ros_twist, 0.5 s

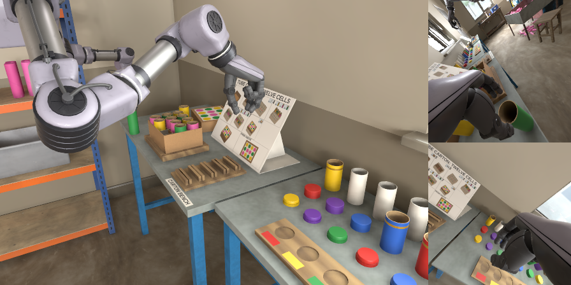R 438 -380 1133, 1 1 -100, 100 -1 1, 21, tips 15 29 124, 22 65 125, 5 65 125, -11 40 66, -27 37 60. L 351 508 924, 0 -1 -100, 0 100 -1, 65, tips 15 -7 124, 24 -87 125, 5 -87 125, -11 -40 66, -27 -38 59. Base. Camera 36 -1027 1374, 41 82 -40, 89 -46 -4

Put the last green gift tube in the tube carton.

right_twist: {linear: {x: 0.000, y: 0.000, z: 0.000}, angular: {x: 0.00, y: 0.00, z: 0.00}}
right_gripper: {position: 0.021}
right_thumb: {thumb_x: 0.000, thumb_y: 0.000, thumb_z: 0.000}
right_index: {index_x: 0.000, index_y: 0.000, index_z: 0.000}
right_middle: {middle_x: 0.000, middle_y: 0.000, middle_z: 0.000}
right_ring: {ring_x: 0.000, ring_y: 0.000, ring_z: 0.000}
right_little: {little_x: 0.000, little_y: 0.000, little_z: 0.000}
left_twist: {linear: {x: -0.002, y: 0.003, z: -0.005}, angular: {x: 0.00, y: -0.01, z: 0.00}}
left_gripper: {position: 0.066}
left_thumb: {thumb_x: 0.000, thumb_y: 0.000, thumb_z: 0.000}
left_index: {index_x: 0.000, index_y: 0.000, index_z: 0.000}
left_middle: {middle_x: 0.000, middle_y: 0.000, middle_z: 0.000}
left_ring: {ring_x: 0.000, ring_y: 0.000, ring_z: 0.000}
left_little: {little_x: 0.000, little_y: 0.000, little_z: 0.000}
cmd_vel: {linear: {x: 0.000, y: 0.000}, angular: {z: 0.000}}
